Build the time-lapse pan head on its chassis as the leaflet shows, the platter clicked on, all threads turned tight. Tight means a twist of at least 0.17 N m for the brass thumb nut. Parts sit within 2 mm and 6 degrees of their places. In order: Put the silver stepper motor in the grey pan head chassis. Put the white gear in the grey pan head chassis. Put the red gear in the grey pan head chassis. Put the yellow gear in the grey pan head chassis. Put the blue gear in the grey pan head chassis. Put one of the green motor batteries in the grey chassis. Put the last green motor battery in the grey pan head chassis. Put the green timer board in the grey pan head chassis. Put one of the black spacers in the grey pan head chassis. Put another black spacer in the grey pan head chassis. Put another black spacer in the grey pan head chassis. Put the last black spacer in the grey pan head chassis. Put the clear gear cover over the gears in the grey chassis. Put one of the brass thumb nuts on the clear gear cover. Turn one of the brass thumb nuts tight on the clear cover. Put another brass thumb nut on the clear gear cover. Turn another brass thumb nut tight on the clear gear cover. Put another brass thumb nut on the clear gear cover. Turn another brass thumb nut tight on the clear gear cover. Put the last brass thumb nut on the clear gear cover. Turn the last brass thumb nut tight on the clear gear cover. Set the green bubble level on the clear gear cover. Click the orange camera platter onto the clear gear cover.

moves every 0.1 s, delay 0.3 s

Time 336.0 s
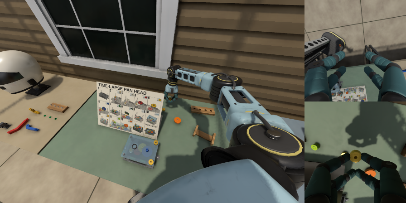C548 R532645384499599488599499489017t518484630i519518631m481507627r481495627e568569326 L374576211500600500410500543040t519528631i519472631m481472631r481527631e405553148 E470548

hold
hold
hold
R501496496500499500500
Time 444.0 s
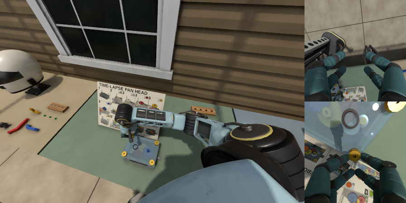C548 R468647322496599512405500469021t516481631i519518631m481507628r481491628e546604309 L374576211500600500410500543040t519528631i519472631m481472631r481527631e406553148 E470548

Rt502499500r500493502
Rm500505501
Rm500503501r500497501
hold
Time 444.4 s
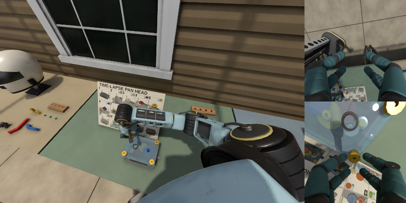C548 R468648322496599511405500469030t518476631i519523631m481520631r481480631e546604309 L374576211500600500410500543040t519528631i519472631m481472631r481527631e406553149 E470548

hold
Rm500501500
hold
R501499500
R501494500
R501488500
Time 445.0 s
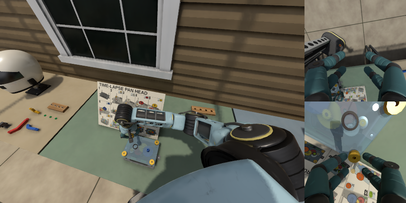C548 R468648322496599512405500469029t519477631i519523632m481522631r481478631e546604309 L374576211500600500410500543040t519528631i519472631m481472631r481527631e406553149 E470548

R501479500
R502469500
R501458500
R501449500
R501444500e489479519
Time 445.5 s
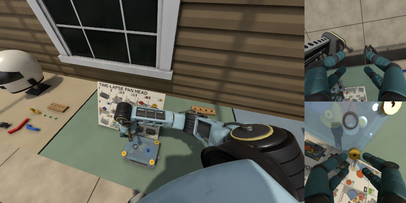C548 R468642322496599512405500469029t519477631i519523632m481523631r481478631e545602310 L374576211500600500410500543040t519528631i519472631m481472631r481527631e406553149 E470548

R502442502500499500500e491470525
R505443508501498500500e497460530
R509445517501497500500i500501500r500499500e504452532
R514449528502495500500e514446532
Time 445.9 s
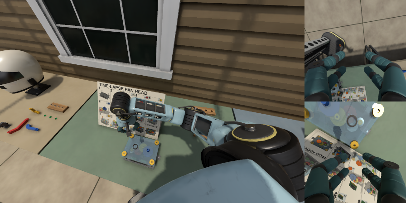C548 R468624322496599512405500469029t519477631i519522632m481523631r481478631e542596316 L374576211500600500410500543040t519528631i519472631m481472631r481527631e406553149 E470548

R518453539502493501500e524442529
R522456548503491502500e530445522
R524458555503489502500e530455514
R526459558503489502500e527461509
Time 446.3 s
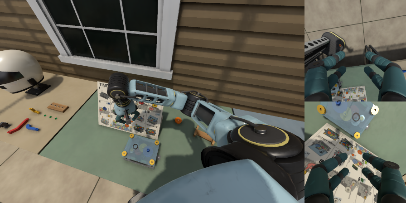C548 R472607330495599514407500464030t519477631i519523632m481523631r481477631e546580326 L374576211500600500410500543040t519528631i519472631m481472631r481527631e406553149 E470548

R526462560504489502500e527466505
R527467560504489503500e524473502
R527474561504489503500e520480500
R527488560505488503500
